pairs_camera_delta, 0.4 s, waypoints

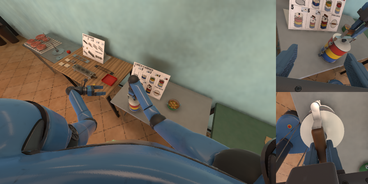R -31 39 831, 0 55 84, 53 -71 46, 19. L -309 -16 810, 84 -4 54, 48 52 -71, 94. Base. Camera 1758, 0 -55 -84

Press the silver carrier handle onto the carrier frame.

R: position x=-1 y=+4 z=+9 rotation rx=+0.1 ry=-0.2 rz=+0.0 grip=-19 | L: position x=-1 y=+0 z=+1 rotation rx=-0.1 ry=+0.0 rz=+0.0 | base forward=+0 left=+0 turn_left=+0.0
